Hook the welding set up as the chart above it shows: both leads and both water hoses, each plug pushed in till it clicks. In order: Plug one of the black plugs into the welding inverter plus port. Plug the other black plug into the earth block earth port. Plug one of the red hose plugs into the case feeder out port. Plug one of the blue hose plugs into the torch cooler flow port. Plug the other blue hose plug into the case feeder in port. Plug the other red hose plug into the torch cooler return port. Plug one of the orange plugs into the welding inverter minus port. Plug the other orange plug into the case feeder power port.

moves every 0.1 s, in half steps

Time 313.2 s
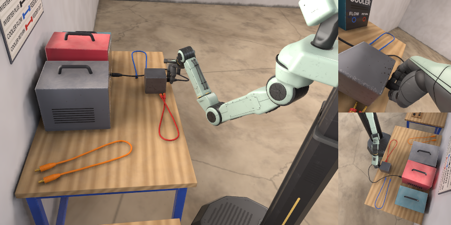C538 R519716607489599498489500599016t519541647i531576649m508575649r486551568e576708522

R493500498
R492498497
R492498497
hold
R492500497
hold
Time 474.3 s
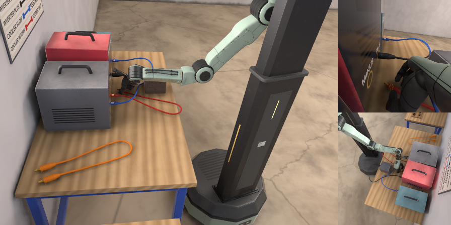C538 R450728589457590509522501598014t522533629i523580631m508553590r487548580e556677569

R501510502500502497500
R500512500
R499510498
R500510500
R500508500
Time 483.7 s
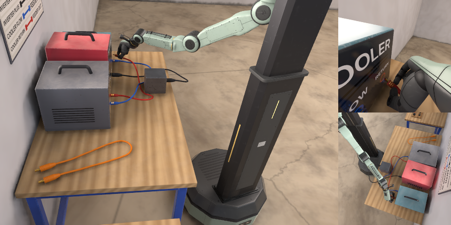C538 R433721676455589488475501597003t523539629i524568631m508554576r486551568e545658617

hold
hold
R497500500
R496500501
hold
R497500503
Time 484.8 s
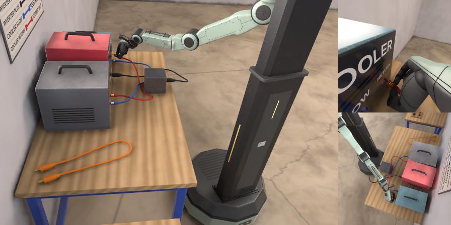C538 R431721676455589488475501597003t523539628i524568631m508554576r486551568e543655617

R496500501
hold
R497500500
R496500498
hold
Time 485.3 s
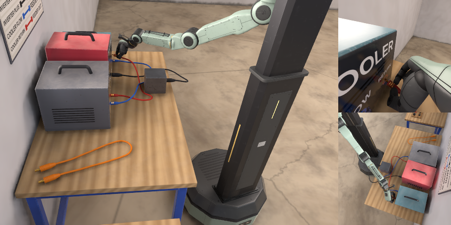C538 R430721676455589488476501597003t523539628i524568631m508554576r486551568e542654618

R500500500
hold
hold
hold
hold
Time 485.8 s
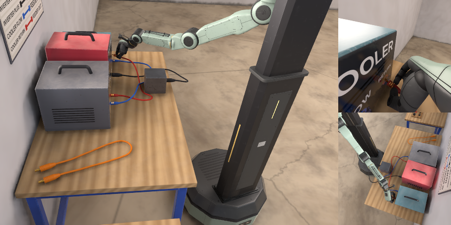C538 R430721676455589488476501597003t523539628i524568631m508554576r486551568e543654617

hold
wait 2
R497500500
hold
R496498501
R496496501
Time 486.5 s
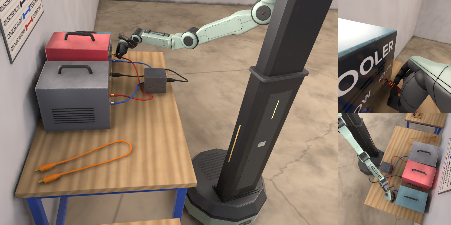C538 R430721676455589488476501597003t522539628i524568631m508554576r486551568e542654618

R496494501
R496492501
R494490502
R494488502
R495486504
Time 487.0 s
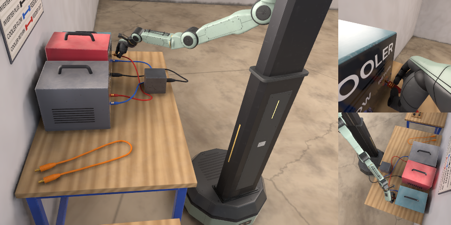C538 R430719677456589488476501597003t522539628i524569631m508554576r486551568e542653618

R495488504
hold
R496496501
hold
hold
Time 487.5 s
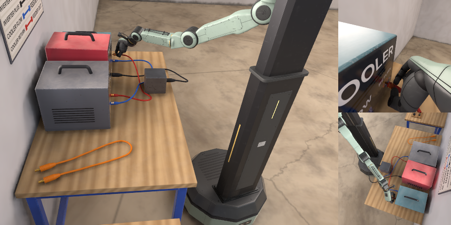C538 R430718677456589488476501597002t521540628i524569631m508554576r486551568e542653618

Rt502511495i502491495
R493496501t503515492i503486492
R490494501t503516492
Rt503517492i503484492
R493496498
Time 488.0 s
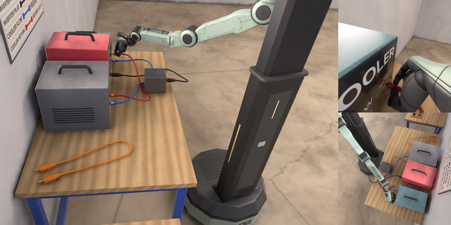C538 R429718677455589488476501597002t521540628i524568631m508554576r486551568e541651618

R493496498
R492498499
R490498498
R490496498
R490496498
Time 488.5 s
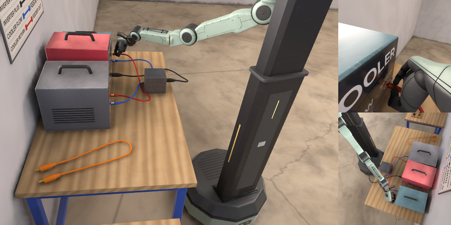C538 R428718677455589488476501597002t521540628i524568632m508554576r486551568e540649619

R490496498
hold
hold
R486496496t504521489i504480486
R483496496t505522488i505479485
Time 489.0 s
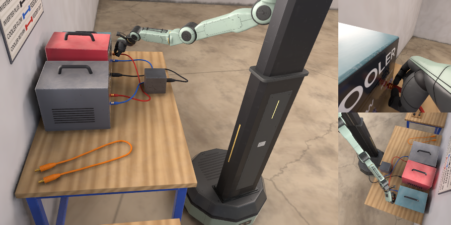C538 R428718677456589488476501597002t520540628i525568631m508554576r486551568e539648619

R483496496t505522488
R482494494
R485494495
R485494495
hold
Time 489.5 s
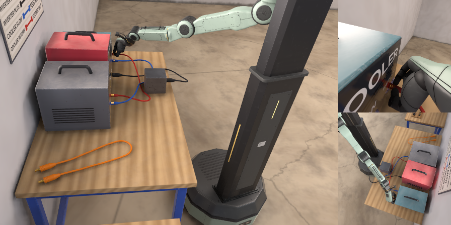C538 R426718677456589488476501597002t520540628i524567631m508554576r486551568e535640620

R486492493
hold
hold
Rt505521489i504480487
R493492495t505519490i504482488
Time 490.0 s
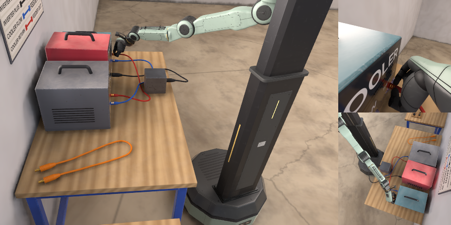C538 R426718677456589488476501597002t520540628i524567631m508554576r486551568e535640620

R499492496t504518492i503484490
R503494497t504516492
R507494496i502485490
R509494498t502515492i501485490
R509494498t501514493
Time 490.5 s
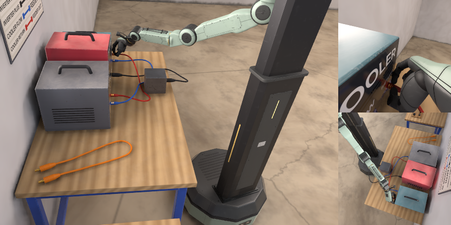C538 R427718677455589488476501597001t523540629i531567631m508554576r486551568e540650618

R507498499i496487492
R506504500500500497500
R505504503
R505504503
hold
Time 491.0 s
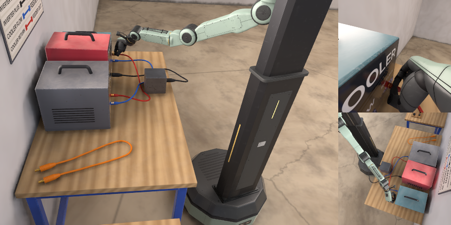C538 R428717677456589488476501597000t524542629i526559625m508554576r486551568e540650618

R504502505t500514493i501494499
hold
Ri501494499
R501504504t501516493i501492497
hold
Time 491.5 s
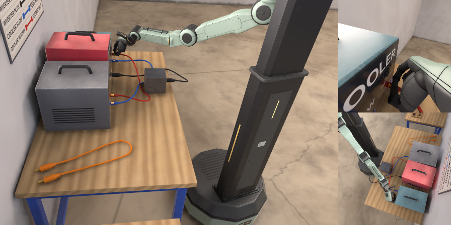C538 R428717677456589489476500597000t523544629i527558628m508554576r486551568e540650618

R500502503t501516492i500492496
Rt502517492i502491495
hold
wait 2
Rt501513493i501495496m500500502r500499502
Rt500502497i499507500m500500505r500499506
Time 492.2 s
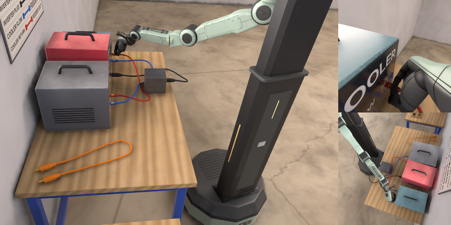C538 R428717677456589489476501597000t523544630i526558628m508554577r487551569e540650618

Rt500493499i498517502m500500508r500499506
R501504504t500491500i498518503m500499510r500497508
Rt500491500i498515503m500499508r500498507
Ri499506501m500499505
Rt500499500i500501500
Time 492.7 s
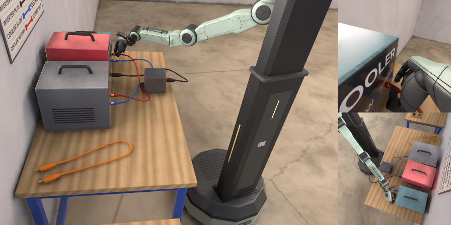C538 R428717677456589488476501597012t523534629i523578631m508552589r487548579e540650618

Ri500499500
R499504498
R497510497t500501500
R499510498
R499508498
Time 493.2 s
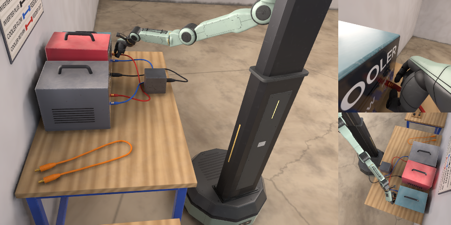C538 R428719677456589489476501597010t522535629i524577631m508552589r487548580e539649618

R499504498
hold
hold
R500500500t500502500i500497500
Rt500504500i501495500
Ri501495500
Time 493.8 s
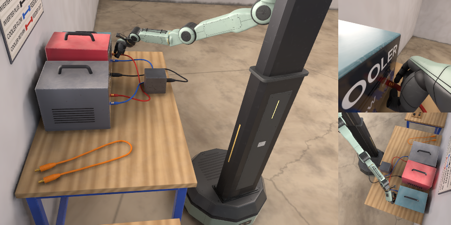C538 R427719676456589488476501597006t523538629i524574631m508552589r487548580e539648619

Rt500503500i501495500
Rt500497500i500495500
Rt500498499i500499499
Rt500503497i500496497m500500498r500500498
Rt500508496i501493495m500500496r500500496
Rt501509496i502491495
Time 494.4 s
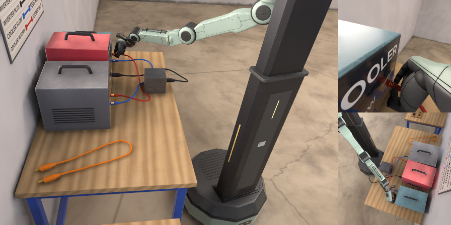C538 R427720677456589488476501597003t522539627i524570630m508552587r487548578e539648619

Rm500500496r500500496
Rt501508497i502491496m500500496r500500497
Rm500500496r500500497
Rt500508497m500500496r500501497
Ri501490496m500500496r500501497
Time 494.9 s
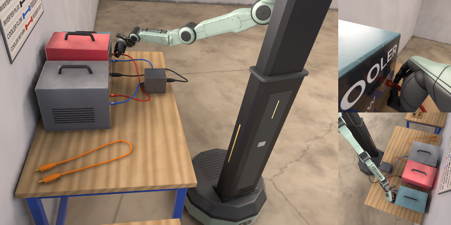C538 R428720677456589489476501597002t523540628i525570630m508552581r487549572e539648619

hold
R499498498m500501497r500501497
hold
hold
R500500497t501509497m500501499r500502499
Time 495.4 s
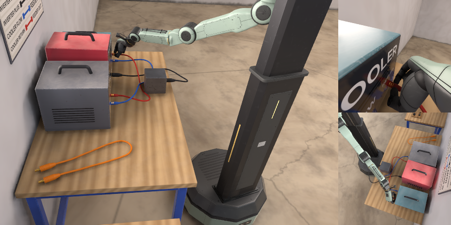C538 R427719677456589489476501597002t522540628i524569630m508553577r486550568e538647619

R503500497
R504500499
R507500499
R507500499
hold
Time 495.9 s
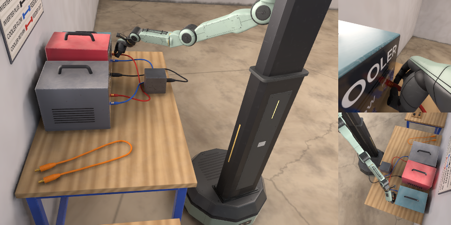C538 R428719676456589489476501597002t523540628i524570631m508554576r486552568e540650618

hold
hold
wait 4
R503500500t500510495i502488492
R496500498i503487492
R489500496
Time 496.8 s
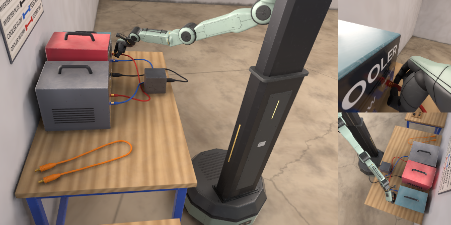C538 R428719676456589489476501597002t522540628i525569631m508554576r486552568e539648618

R483498496
R482498494
R487498490
R489498491500498500500
hold
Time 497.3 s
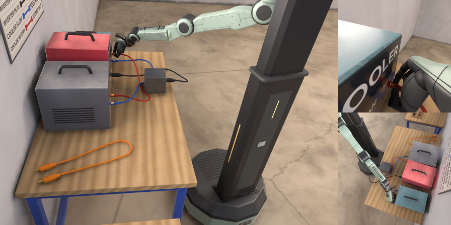C538 R427720677456589488477501597002t520540627i525569630m508554576r486552568e534637621

hold
R497502500500500500500 B500500500
Rt504511496
hold
hold
R498502501500500500500
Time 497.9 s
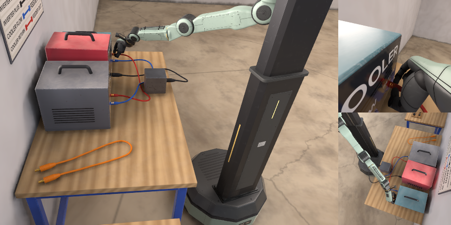C538 R427720677456589488477501597003t521540627i526569630m508554576r486552568e534637621

hold
hold
hold
R497502500t503509497i501491495
R493500495500498500500t501504499i500496498
R490496488500496500500t500499500i500501500
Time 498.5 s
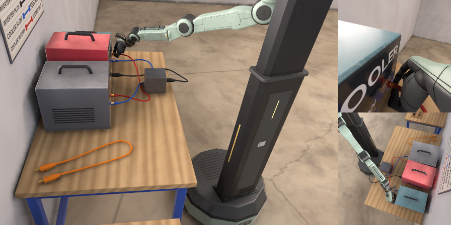C538 R426720677456589489477501597003t521539627i525568630m508554576r486552568e534637621

hold
Rt500499500
R499502493t500499500i500500499e496492498
Rt500497500i500502500
Rt500494501i499507500m500499503r500499503
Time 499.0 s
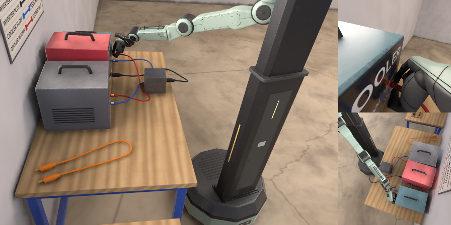C538 R425719676455589488476501597007t521537627i525572630m508554576r486552568e534637620

Rt501490502i498512499m500498508r500497507
Rt501493501i497513499m500498509r500497508
R503500503t501497500i498506500m500499508r500498507
R503498503t501501500i500500501m500500506r500499505
hold
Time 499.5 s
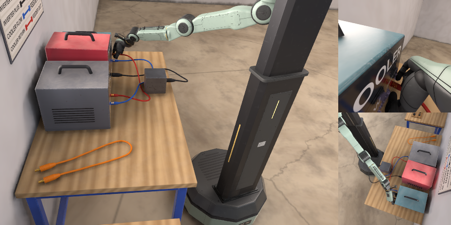C538 R425719675456589488476501597021t522528628i522585630m508552586r487548577e534637620

Ri500498500m499501503r500500502
hold
hold
hold
Rm500500501e506516498
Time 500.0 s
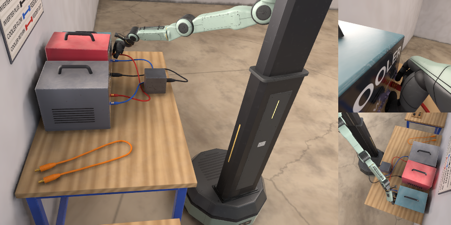C538 R425719676456589488476501597019t522529629i523583630m507553589r487548579e534637620

R503498500
R506490500
R508480503
R507478502
hold
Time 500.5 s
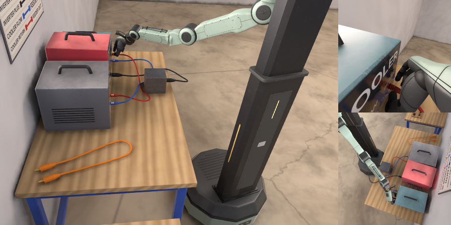C538 R427716676456589488476501597019t522530629i523583630m507552590r487548579e539649618

R502498499
R500500500
hold
R505496503502502499500
R521486506502504499500
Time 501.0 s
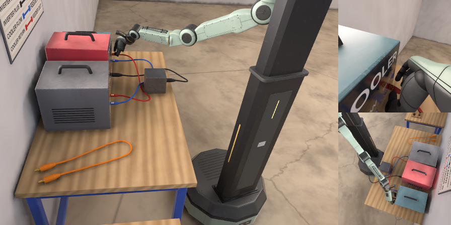C538 R428715676456589489477501597019t522530629i523583630m507552590r487548579e540650618

R533478508500504500500
R542472506500506500500
R545466501502510499500
R546462495502508499500
R544456481
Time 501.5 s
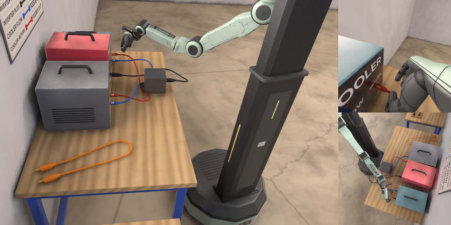C538 R440705676456589493483499599019t522530629i523583630m507552590r487548580e550664614

R545450466
R549450453500498497500
R550454444500496497500
R546468437500494497500
R539482432497494497500
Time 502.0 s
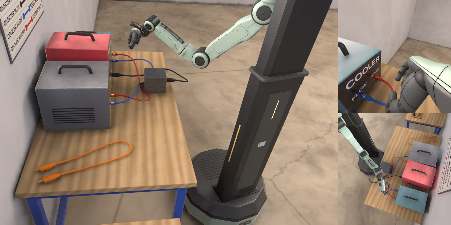C538 R452694663456590493481498598019t522529629i523583630m507552590r487548580e560676606

R532492430
R527494424499496498500
R523494419499494498500
R518492416499494498500
R515494413499494498500
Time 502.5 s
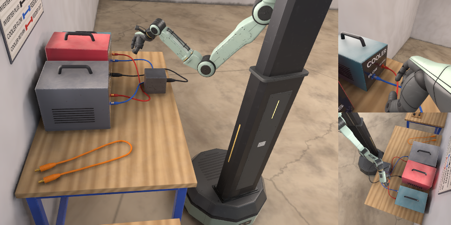C538 R460691640457590490476499597019t522529629i523583630m507552590r487548580e567683596

R512498410
R510498410500496500500
R508498408500494500500
R508498408499494498500
R508498408499494498500
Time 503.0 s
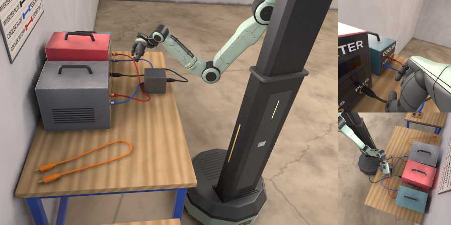C538 R463691615458590489473499596019t522529629i523583630m507552590r487548580e571687586

R507498410
R508500411499496498500
R509502413499492498500
R509500413499492498500
R509500413500492500500
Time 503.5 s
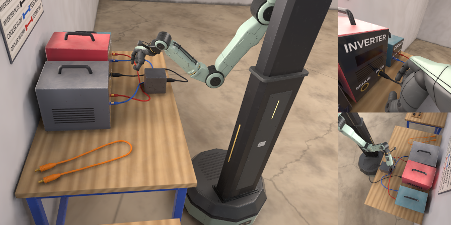C538 R466691590459590487467499595019t522529629i523583630m507552590r487548580e574688577

R511500414498492501500
R508500414497490500500
R506500413499490498500
R506504413499492498500
R506504413500492500500
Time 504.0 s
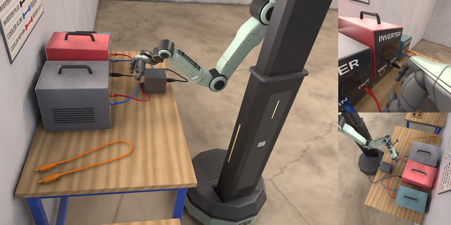C538 R468691565460590483460499592019t522529629i523583630m507552590r487548580e576688569

R506502413500492500500
R505502414499492498500
R502502414499492498500
R499500413498492501500
R501498415498492501500
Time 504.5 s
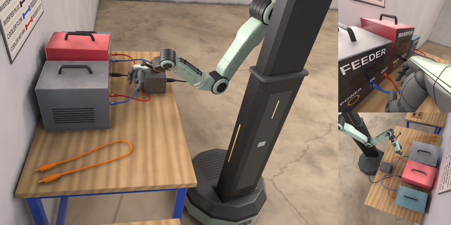C538 R469692540461590480454499589019t522529629i523583630m507552590r487548580e575687560

R502496416499492498500
R501498415499490498500
R498500412500490500500
R497502410500492500500
R496504406498492501500
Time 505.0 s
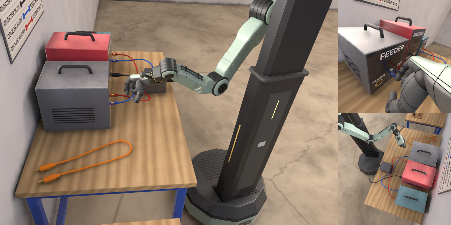C538 R468692515463590478447499585019t522529629i523583630m507552590r487548580e572682549

R494504407498492501500
R491500413500492500500
R485498418499490498500
R477502422497490500500
R468500430498492501500
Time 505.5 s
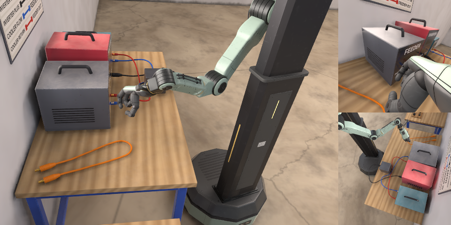C538 R465692494465590475441500581019t522529629i523583630m507552590r487548580e567674537

R461498436
R452498438498496501500
R448500439498496501500
R449500447500496500500
R451498455
